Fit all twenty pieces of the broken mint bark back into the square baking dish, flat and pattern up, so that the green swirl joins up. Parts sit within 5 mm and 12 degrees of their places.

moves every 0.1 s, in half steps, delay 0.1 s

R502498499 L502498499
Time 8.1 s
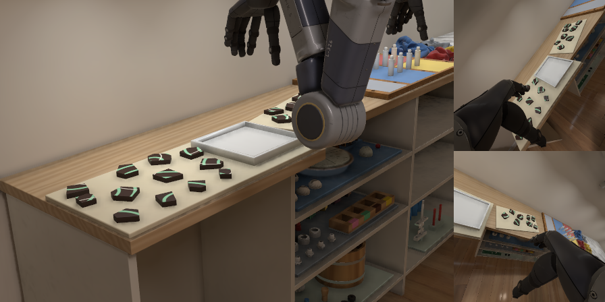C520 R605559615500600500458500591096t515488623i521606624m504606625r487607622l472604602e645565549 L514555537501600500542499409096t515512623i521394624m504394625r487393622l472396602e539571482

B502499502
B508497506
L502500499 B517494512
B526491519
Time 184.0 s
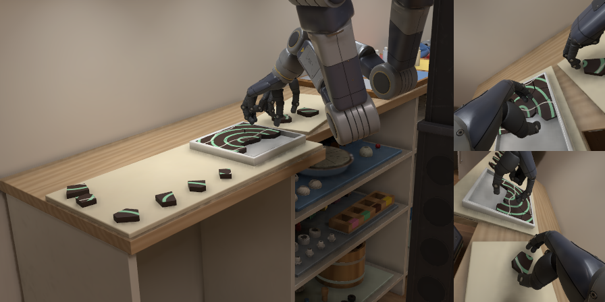C520 R535622673498600499408498460055t515512624i524582626m507582626r490540566l479539560e602590628 L518614625499600502590501457051t515486624i524420625m507420626r490460566l478461559e557591539

L458492426500480500500t500499500i500501500m500501500
L454494421500478500500
L453492420500478500500
L451492421497478500500i500501500
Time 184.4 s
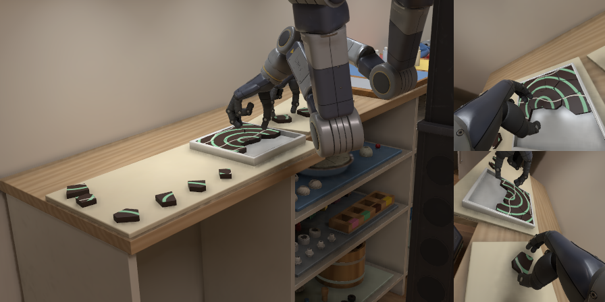C520 R535622673498600499408498460055t515512624i524582626m507582626r490540566l479539560e602590628 L508612609499600502596501472050t515486624i524421625m507421626r490460566l478461559e547594528

L450494419497478500500t500499500m500501500
L450496419500476500500t500495500i500503500m500503500r500500499
L453498417500476500500t500498500i500501500m500502500r500500501
L454498415500476500500t500496500i500502500m500503500r501500500
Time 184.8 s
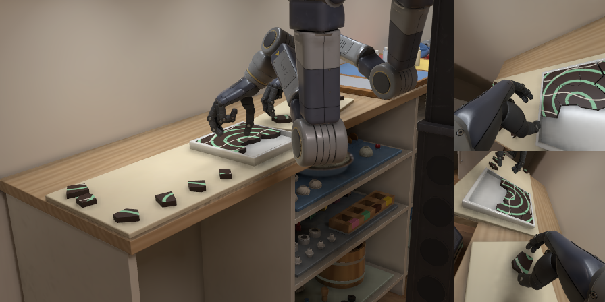C520 R535622673498600499408498460055t515512624i524582626m507582626r490540566l479539560e602590628 L497611592499600502599501489045t515483624i524423625m507423626r490460565l478461559e536593516

L456496417500478500500t500501500m499500500r500500501
L453498420500478500500
L450500419498476501500t500501500m500500499
L453502420498476501500m501500500
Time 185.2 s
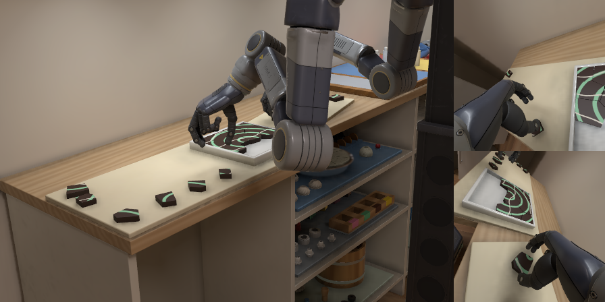C520 R535622672498600499408498460055t515512624i524582626m507582626r490540566l479539560e602590628 L486611574499600502600501506044t515483624i524424625m506423625r490460566l478461559e530590502

L455500420499478498500t500499500
L455500420500478500500t500495500i500503500m500502500r500500499
L454500421498478501500t500499500i500501500m500501500r501500500e509484461
L456504424498478501500r501500500e510486468
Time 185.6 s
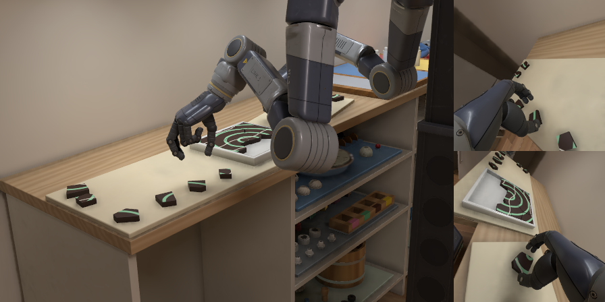C520 R535622672498600499408498460055t515512624i524582626m507582626r490540566l479539560e602590628 L475611556499600501597501524041t515481625i524425625m507425625r490460566l478461559e531586492

L459510430500480500500r500500501e515488474
L461516433500482500500r499500500e516490479
L467522439498482501500e514492483
L477530457498488501500e511492485
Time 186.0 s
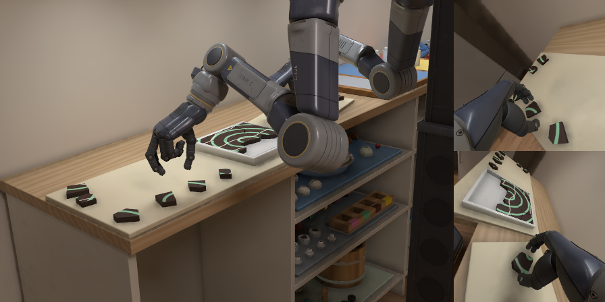C520 R535622672498600500408498460055t515512624i524582626m507582626r490540566l479539560e602590628 L466614541499600501593501538042t515482624i524425625m507425625r490460566l478461559e534583487

L486536475500492500500e508492488
L495530488e504496492
L502520496
hold
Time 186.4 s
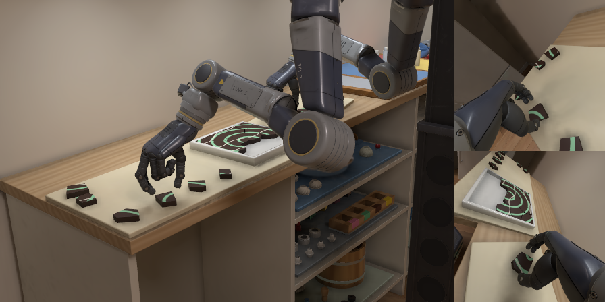C520 R535622672498600500408498460055t515512624i524582626m507582626r490540566l479539560e602590628 L463621536499600501590501543042t515482624i524425625m507425625r490460566l478461559e535582485

L502502499
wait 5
L503498500
hold
L503498500
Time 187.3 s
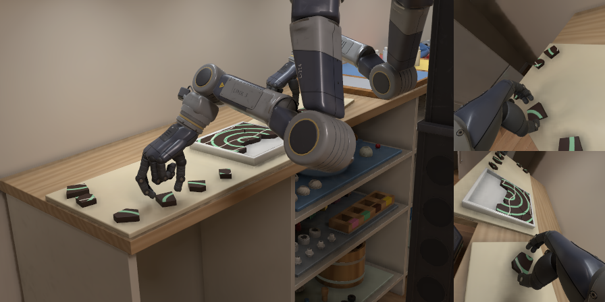C520 R535622672498600500408498460055t515512624i524582626m507582626r490540566l479539560e602590628 L463622536499600500590501543042t515482624i524425625m507425625r490460566l478461559e536582485

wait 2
R502504499
R503508500
R504512499
R503514497
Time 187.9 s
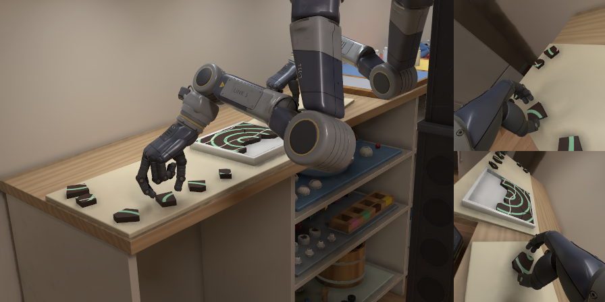C520 R535623672498600500408498460055t515512624i524582626m507582626r490540566l479539560e603590627 L463622536499600500590501543042t515482624i524425625m507425625r490460566l478461559e536582485

R502512499
R502508499500498500500
R502504499
hold
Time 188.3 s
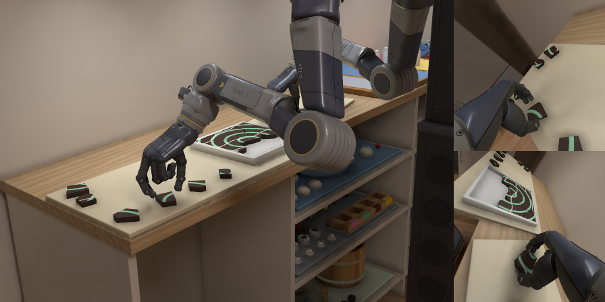C520 R535626672498600499409498459055t515512624i524582626m507582626r490540566l479539560e603590627 L463622536499600500590501543042t515482624i524425625m507425625r490460566l478461559e536582485

hold
Rt500504500i500496500m500495500
Rt500505500i500495500
Rt500505500i500495500m500494500
Rt500504500i500494500m500494500
